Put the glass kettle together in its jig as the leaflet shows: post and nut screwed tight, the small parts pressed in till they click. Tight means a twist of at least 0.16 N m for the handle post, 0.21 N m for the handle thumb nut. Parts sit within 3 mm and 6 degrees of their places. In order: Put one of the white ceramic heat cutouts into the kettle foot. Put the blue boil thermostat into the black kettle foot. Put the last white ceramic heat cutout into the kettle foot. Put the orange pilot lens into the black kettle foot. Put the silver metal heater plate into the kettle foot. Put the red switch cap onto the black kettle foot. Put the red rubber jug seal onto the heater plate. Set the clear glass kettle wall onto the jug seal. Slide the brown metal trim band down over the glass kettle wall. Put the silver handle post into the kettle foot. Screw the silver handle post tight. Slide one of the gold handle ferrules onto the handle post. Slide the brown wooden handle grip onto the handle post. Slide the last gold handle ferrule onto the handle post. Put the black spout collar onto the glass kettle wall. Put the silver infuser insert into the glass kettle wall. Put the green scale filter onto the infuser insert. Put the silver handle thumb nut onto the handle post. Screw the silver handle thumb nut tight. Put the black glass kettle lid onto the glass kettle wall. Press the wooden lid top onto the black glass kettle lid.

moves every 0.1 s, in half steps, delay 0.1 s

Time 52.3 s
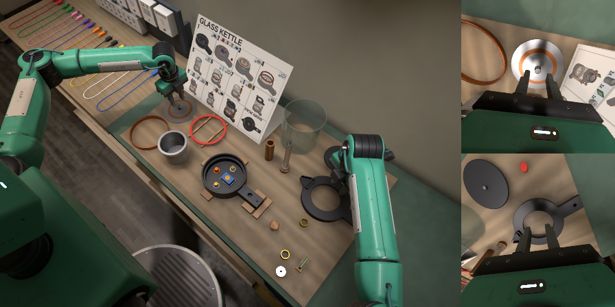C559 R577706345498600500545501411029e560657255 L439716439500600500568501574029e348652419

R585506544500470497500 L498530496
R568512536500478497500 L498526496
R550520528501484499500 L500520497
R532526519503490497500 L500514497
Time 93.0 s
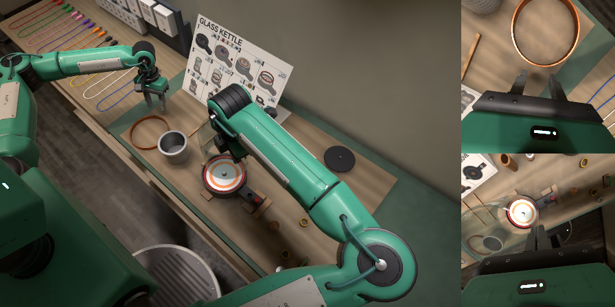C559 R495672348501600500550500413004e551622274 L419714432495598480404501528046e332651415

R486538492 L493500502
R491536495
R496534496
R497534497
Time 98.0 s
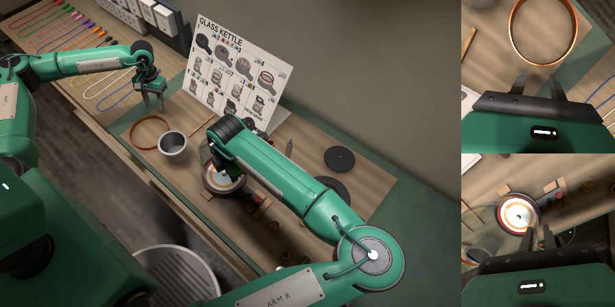C559 R493692347500600500550500413022e553631276 L418714432495598479403501526046e332651415

R500460497
R498448496
R496444496500498500506
R482450502501496499500
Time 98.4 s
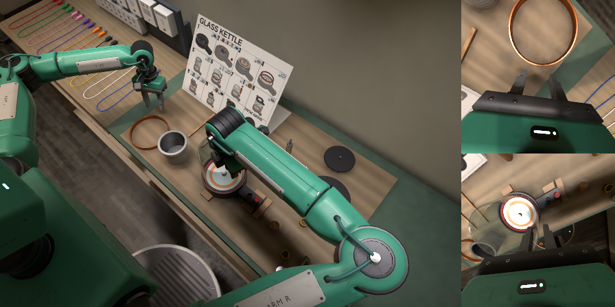C559 R493683347500600500550500413022e552626275 L418714432495598479403501526046e332651415

R465464508501492499500
R440480514503486497500e473478546
R423492518503480497506e464482562
R411500521504476496500e458488573
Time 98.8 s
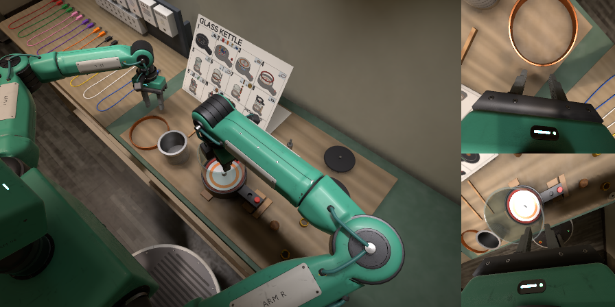C559 R483677349502600502557500418034e547622284 L418714432495598480403500526046e332652415

R406504524504476496505e451492578
R403506524504476496500e446492578
R405504525504474496505e441494577
R405506525506474497500e440496572
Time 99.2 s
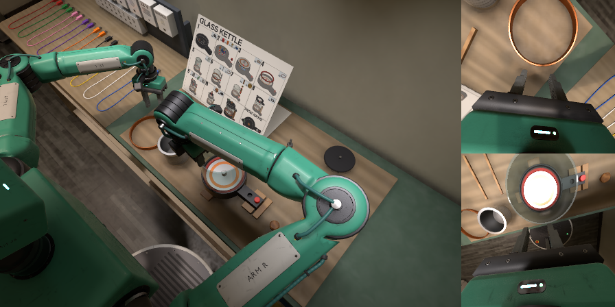C559 R463677355505600505571500429044e535619301 L418714432495598479403500526046e332651415

R407512525504476498500e437502567
R412516529504476498500
R416518536506478497500
R419524545506478497500
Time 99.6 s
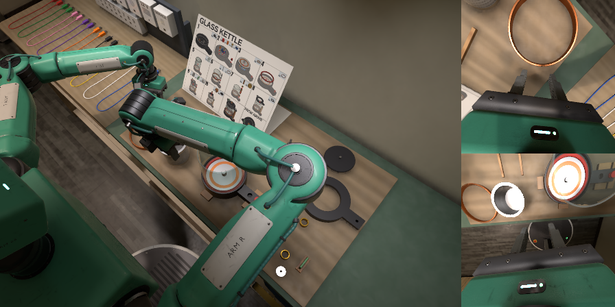C559 R444680362506599508582500443044e520620315 L418714432495598480403501526046e332652415

R424532549507478498505
R427534554507478498500
R424534557507480498500
R424534554507480498500
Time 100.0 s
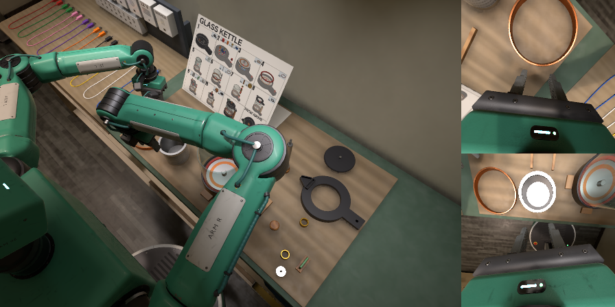C559 R427687373506599513590500457044e505624326 L418714432495598480403500526046e332652415

R425536550508480497505
R432538546507482498497
R443540537506484500500
R460542525504490498500
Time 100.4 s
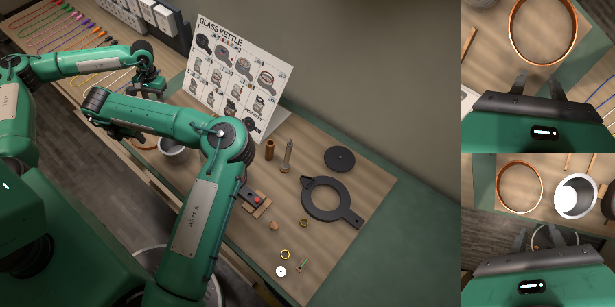C559 R411696384506598518595500470046e490630334 L418714432495598480403501526046e332652415

R476546516504494498500
R487550507
R497552503
R500548500
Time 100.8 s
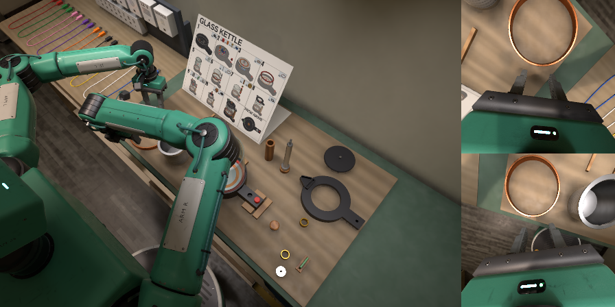C559 R406706388506598520597499474046e485635336 L418714432495598480403501526046e332652415

R499538501e497538506
R497526500e502542504
R499514499e500534503
R500506497
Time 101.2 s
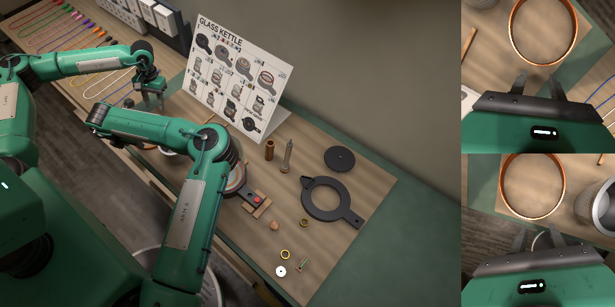C559 R406714388506598520597500474046e485642337 L418714432495598479403501526046e332651415

hold
hold
hold
hold
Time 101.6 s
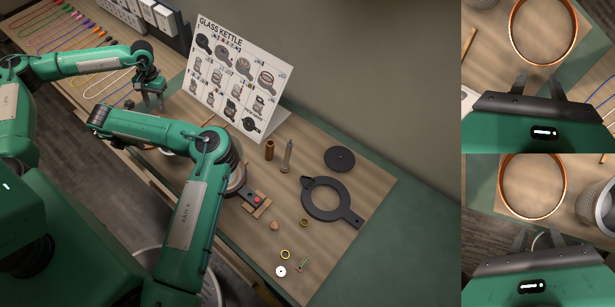C559 R406714388506598520597500474046e485643337 L418714432495598480403501526046e332652415

R501500499 L500500497
R500502500 L500504497
R500506497e499514501 L501506496
R500508497e503520500 L501508496
R500510497 L501510496
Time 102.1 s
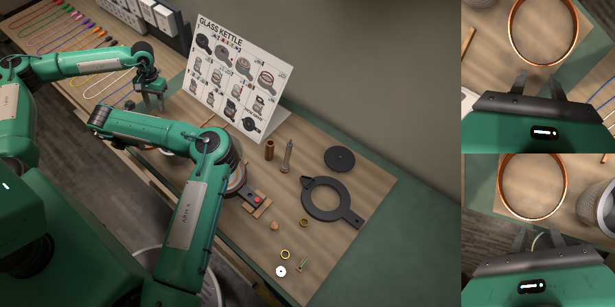C559 R406716388506598520597500474046e486645337 L418716432495598479403501526046e332652415

R501510499 L500510497
R500508497 L500508497
R500510497 L501510496
R501510499 L501510496
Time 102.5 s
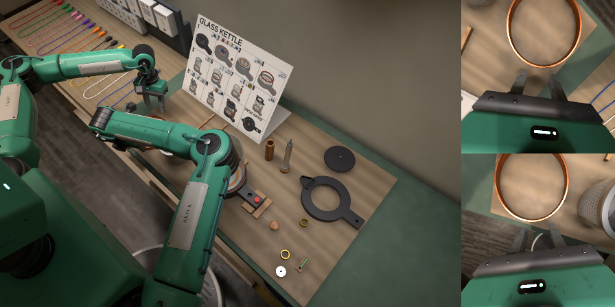C559 R406718389506598520597500474046e485647337 L418718432495598479403501526046e332653415

R501508499e503520500 L501508496
R501508499 L501508496
R500510497 L501508496
R501510499 L500508494
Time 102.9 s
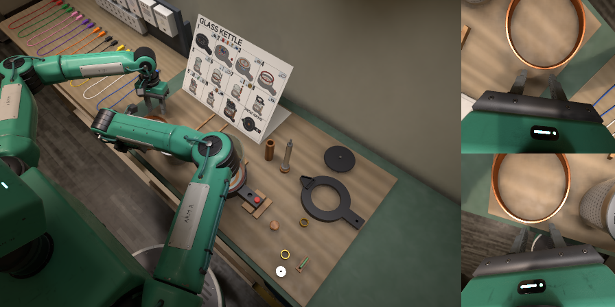C559 R406721389506598520597500474046e486649337 L418721431495598479403500526046e333654415

R500508500e497520500 L500508494e504504501
R500508500e497524500 L500508494
R501510501e497520500 L500508494
R501510501e497516500 L500508494
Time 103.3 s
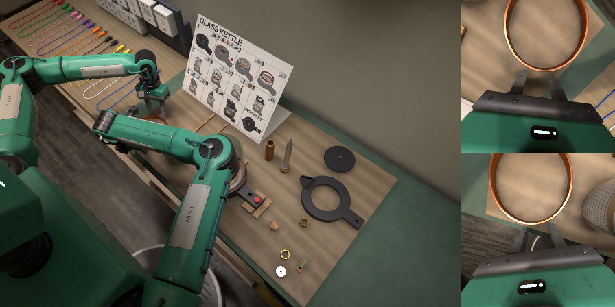C559 R406723389506598520597500474046e486653337 L418723431495598479403501526046e333654415

R501506501e496514502 L500508494
R500502500e497510500
L500500497
hold
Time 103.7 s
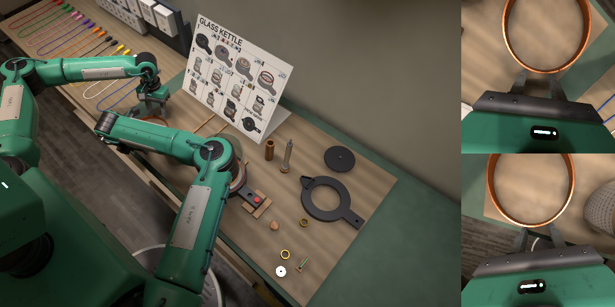C559 R407724390506598520597500474046e485655337 L418724430495598480403501526046e333654415

hold
hold
R500500497 L500498497
R501502496 L498498496
R501502496 L498500496
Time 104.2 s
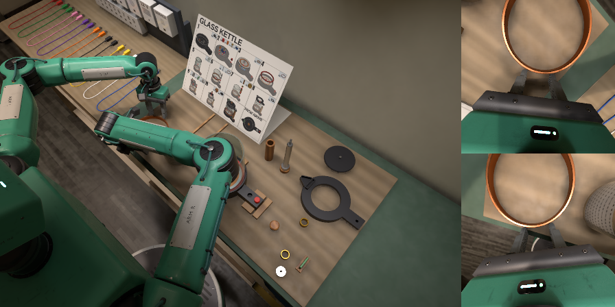C559 R407725390506598520597500474046e485655337 L418725430495598479403501526046e333655415

R500502497 L500500494
R500500497
L500498497
hold
hold
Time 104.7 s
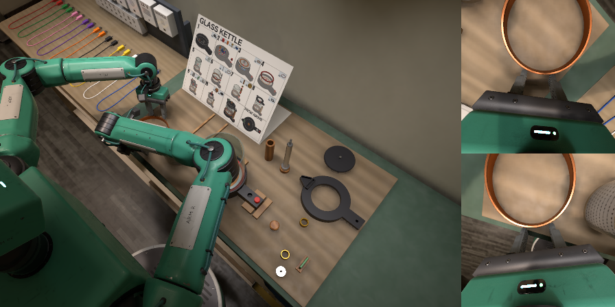C559 R407725390506598520597500474046e485655337 L418725430495598479403501526046e333655415

R500498500 L500498494
R502498504 L498498493
R503498506 L498498490
R504498507 L498498487
R504498507 L500498486
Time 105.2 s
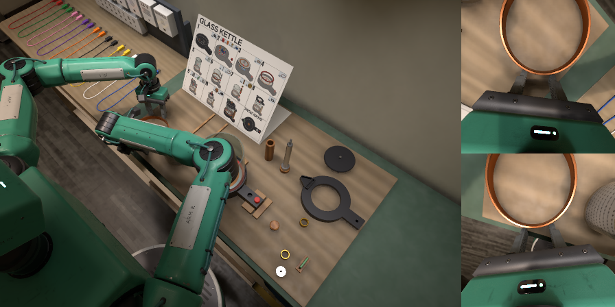C559 R407725390506598519596500474046e485655337 L418725430495598481403500526047e332655415

L500498486
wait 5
R503498508
hold
hold
hold
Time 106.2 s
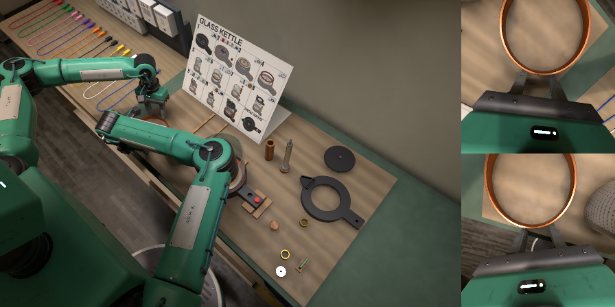C559 R407725390506598518596499473046e485655337 L417725429495598481403500525047e332655415

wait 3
L500500486
R503498508503500500500
hold
R505498510506502500500
hold
R503496508 L500498486
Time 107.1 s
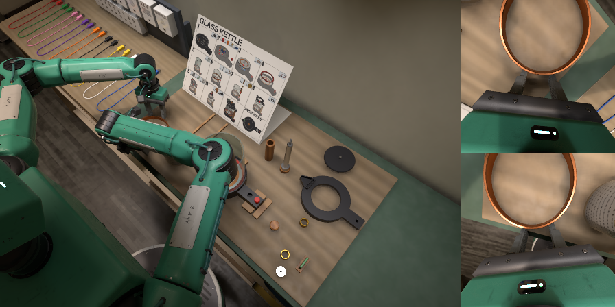C559 R407725390506598518596499471046e485655337 L417725429496598481403500525047e332655415

R504492507 L500494486
R506490508 L500492486
R505488510 L501490487
R505488510 L500490486
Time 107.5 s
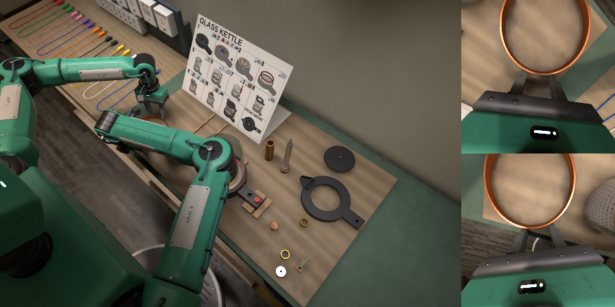C559 R407725390506598518596500471046e485655337 L417724429496598481403500525047e331654415

R505488510 L500490486
R506488508 L500490486
R506488508 L500492486
L500494486
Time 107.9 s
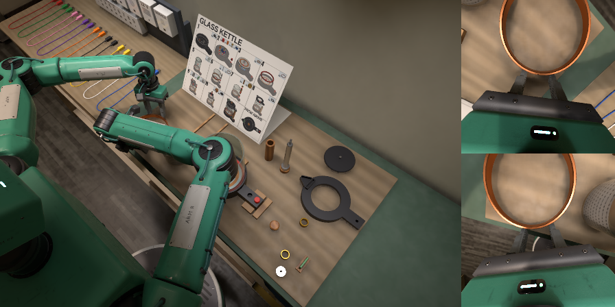C559 R407723390506598518596500471046e485654337 L417722429496598481403500526047e331654415

R505494510
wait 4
R504496507
hold
hold
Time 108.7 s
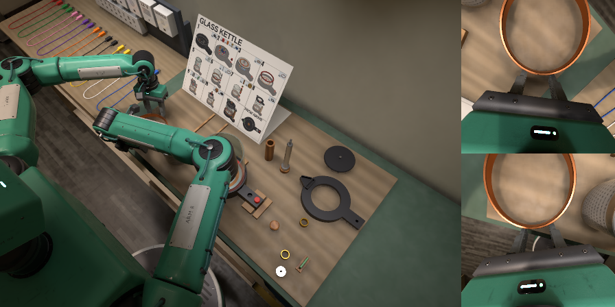C559 R406722390506598518596500471046e485654337 L417721429496598481403500526047e331654415

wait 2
L500500486493500502500
R505496510508498497500 L500498486492500503500
R506494511511498497500 L500498486490502502500
R505492510514498497500 L501496484487502502500
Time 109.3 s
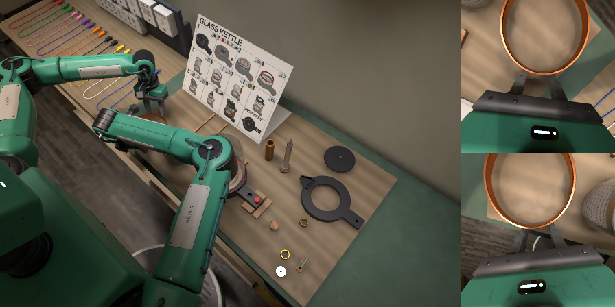C559 R406722390507598520596499471046e485653337 L417721429495598479403501526047e332654415

R506494508515500495500 L500496483485500505500
R506494511515500495500 L500496483485500505500
R506492511517498497500 L498498484485500505500
R506492511517498497500 L498498484483502503500
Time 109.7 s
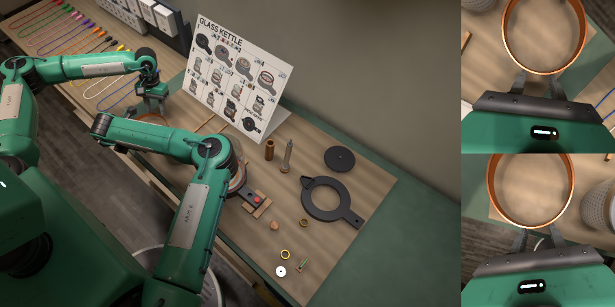C559 R406721390509595528596500471046e485651337 L417720429493595471403500525047e334654416

R507492513518500495500 L500496483483502503500
R507492513517500494500 L500496483485502505500
R507494513515500495500 L500496483486502506500
R506494511 L500498483487500505500
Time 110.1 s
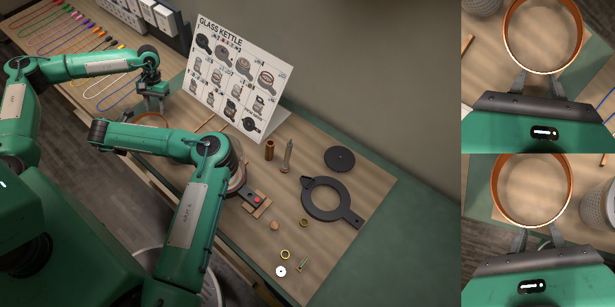C559 R406720390512593536595499470046e485649337 L417719429490592463403500526048e337655416

R506494511510498498500 L498500484490500502500
L498500484
hold
L500500486
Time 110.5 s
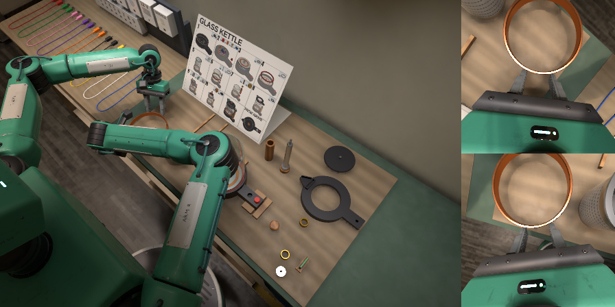C559 R406720390512592538595500470046e485649337 L417719429490592461403501525047e337655416

R507498510
hold
L500500486496502502500
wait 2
R505494510e504518498 L500496486
R505484510e504510498 L500488486
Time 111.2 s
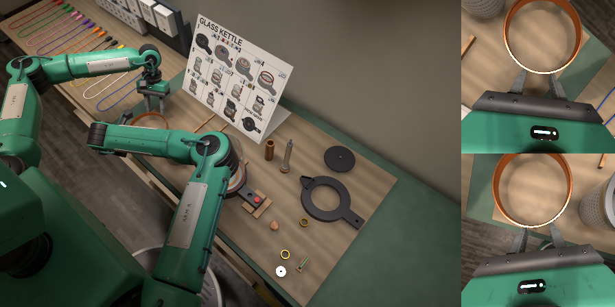C559 R406720390512592538595500470046e485650337 L417719429490591461403500525047e337655417

R506474508e500486500 L500476486
R506462508e500466500 L500464486e504474501
R506452508e500458500 L500456486e504468501
R505442510e500452500 L500446486e504458501
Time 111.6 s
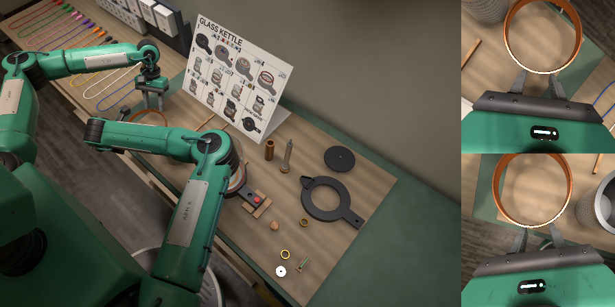C559 R406713390512592538595500470046e486644337 L417712429490591461403500525047e337648417

R506440508e500448500 L500442486e504454501
R506448508e500452500 L500450486e504456501
R505454510e500458500 L500458486e504460501
R505458510e500462500 L498462487e504464501
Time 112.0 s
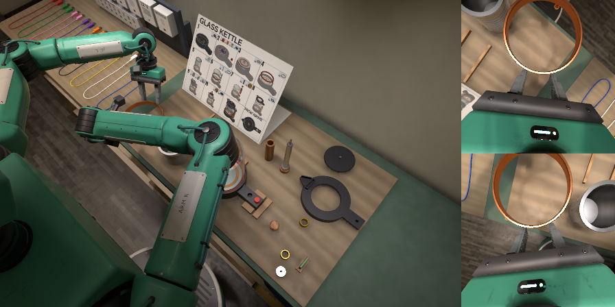C559 R407702390512592538595500470046e486634337 L418701429490591461403500525047e337638417

R505460510e500464500 L498464487e504468501
R506464508e500468500 L500466486e507470501
R506458508e500462500 L500460486e507466501
R506454508e500456500 L500458486e504460501
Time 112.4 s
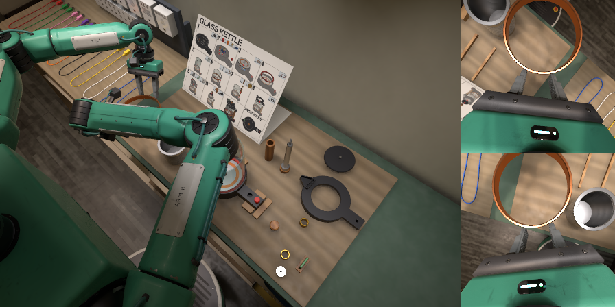C559 R407694390512592538595500470046e486626337 L418693429490591460403500525047e337630417

R506458508e500462500 L498462484e504464501
R505462510e499466501 L498464484e503466500
R505456510e499460501 L498458487e507462501
R505452510e500456500 L500456486e504460501
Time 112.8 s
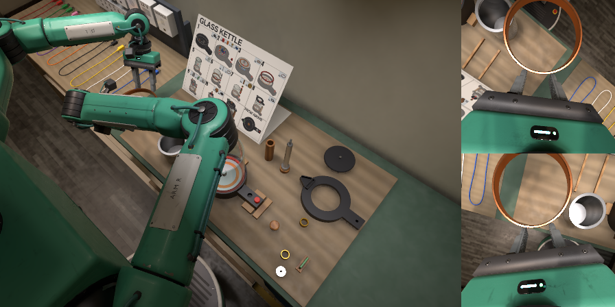C559 R406685391512592538595500470046e486617337 L417684429490591461403500525047e337621417

R506460508e500464500 L498464484e504466501
R506464508e500466500 L498468484e504470501
R506468508e500470500 L500472486e507472501
R506476508e497476500 L500480486e509476503
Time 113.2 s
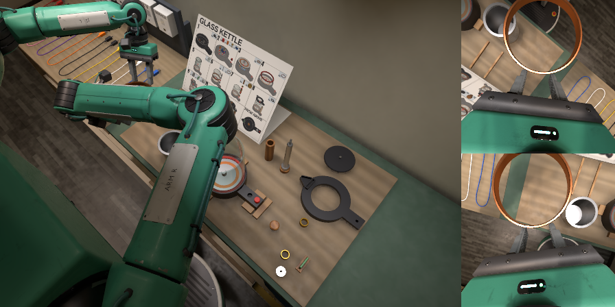C559 R407678390512592538595500470046e486610337 L417677429490591461403500525047e337614417

R506490508
hold
hold
hold
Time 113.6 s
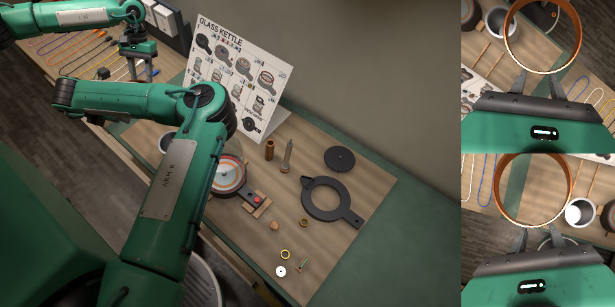C559 R407677390512592538595500470046e486608337 L418676429490591461403500525047e337612417

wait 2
R507496507
R510496507 L502500483
R513496504504498498500 L507500481496500502500
R517496502 L508498480
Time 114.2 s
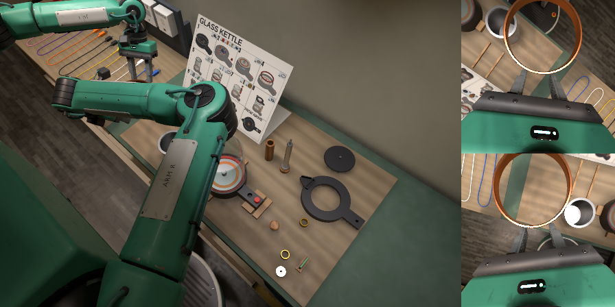C559 R407677390512592538595500470046e487608337 L418676429490591461403501525047e338612417

R521498501504496498500 L511498477496498502500
R524498498504494498500 L514500477
R527496495 L516500474497498500500
R530496495504494498500 L518500473497496500500
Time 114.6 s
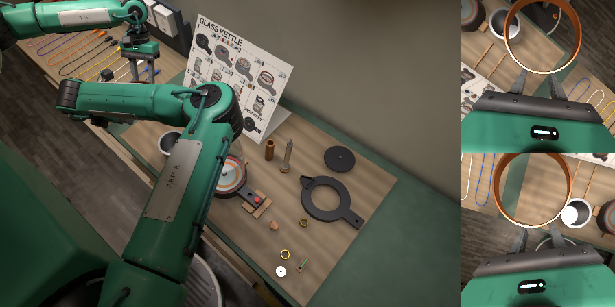C559 R410677388511592539596500472046e491607336 L420676427491591460403500523047e339612417

R532498492504494498500 L519498471496496502500
R535498489506494500500 L522498468496496502500
R538496489506494500500 L526500467497496500500
R539496488504492498500 L526500467497496500500
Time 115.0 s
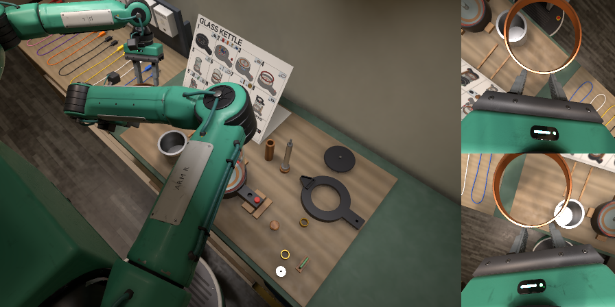C559 R416677384510591540597500476046e498606333 L425676424493591460402500519047e341613418

R541496486504492498500 L526498464496496502500
R542496485503492500500 L529498464494494500500
R545496485503492500500 L530500462494494500500
R546498483504492498500 L533500462497494500500
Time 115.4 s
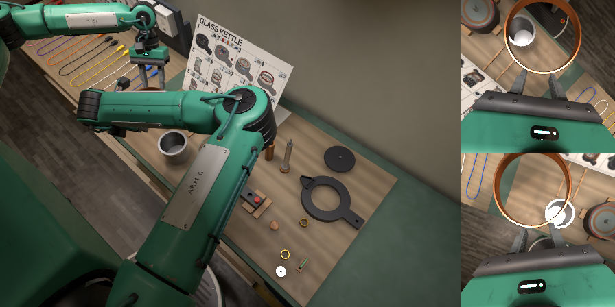C559 R424677380508591540598500481046e507605329 L431676420495591459401501514047e345614418

R549498480504492498500 L533500462497494500500
R548496479504492498500 L533500462497494500500
R549496477504492498500 L534500461496494502500
R550496476503490500500 L536498462496494502500
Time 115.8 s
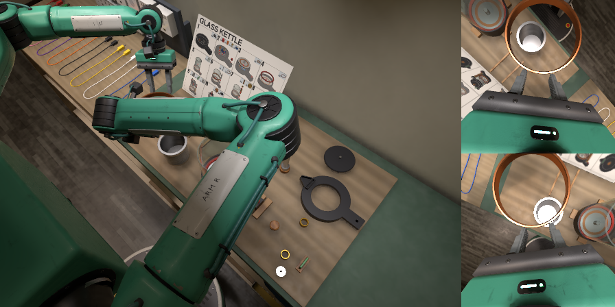C559 R434677374506591541599500487046e517603323 L438676414497591459400501508047e349614419

R550496476503490500500 L536498462497494500500
R549500469501490499500 L537498469500492500500
R549500469501492499500 L537498469500492500500
R547498473500492500500 L536498465500492500500
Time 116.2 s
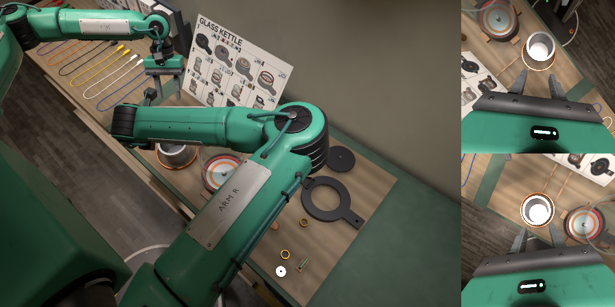C559 R444677369503591542600500494046e528601314 L445676408499591458400500503046e355615420

R549498477500492500500 L536498459500490500500
R548498479500492500500 L537496458500490500500
R546498480500492500500 L536496459500492500500
R546498480500492500500 L536498459499492499500
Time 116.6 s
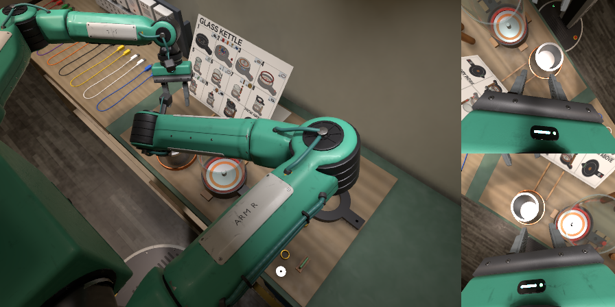C559 R454677365500591542600500500046e537600305 L453676400502591458400500496046e360616420

R548498482500490500500 L536498459499492499500
R545498482500492500500 L536498459501492499500
R545498482500492500500 L536498459501492499500
R542500482500492500500 L534498461500492500500
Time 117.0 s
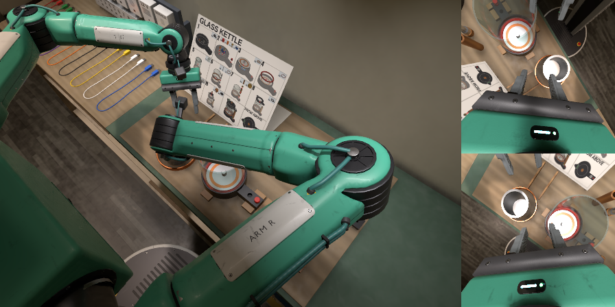C559 R464677361498591542600500506046e545598295 L461676392505591458400501490046e366617420

R541498483500492500500 L533498462500492500500
R539498485500492500500 L533498462500492500500
R538498486500494500500 L532498464500492500500
R535498486500494500500 L530498465500494500500
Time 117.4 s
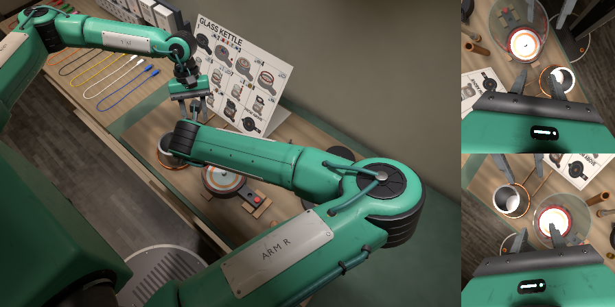C559 R473677358495591542599500512046e550597285 L468676384507591458401500484046e373618420

R534498488500494500500 L527498465500494500500
R532498489500494500500 L527498465500494500500
R528500491500494500500 L526498470500494500500
R524500492500494500500 L525498471500494500500
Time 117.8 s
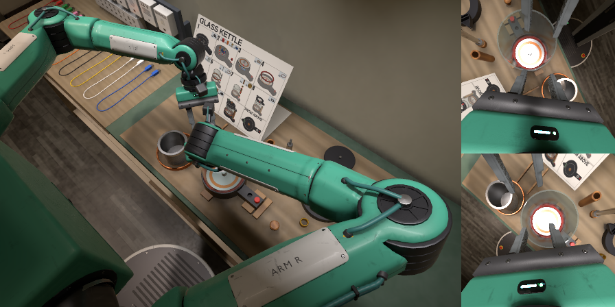C559 R480677356493591542599500517046e553596277 L474676377509591458402500480046e380618419

R522498494 L520498473501494499500
R520498494500496500500 L520498473501496499500
R517498497 L518498475500496500500
R513498498500496500500 L516498477
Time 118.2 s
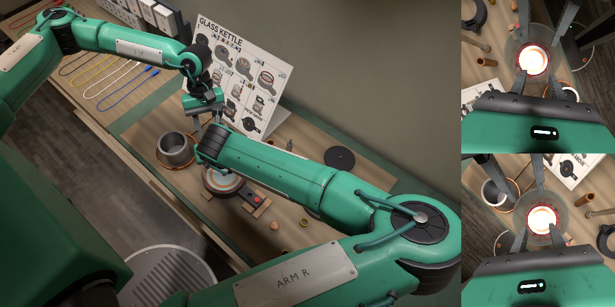C559 R485677355491591541598500520046e555596273 L479676372510591459403500476046e385619418

R510498501 L514498480499498499500
R506498503501498499500 L511498483
R502498504 L507498484500498500500
R499498504 L505498486
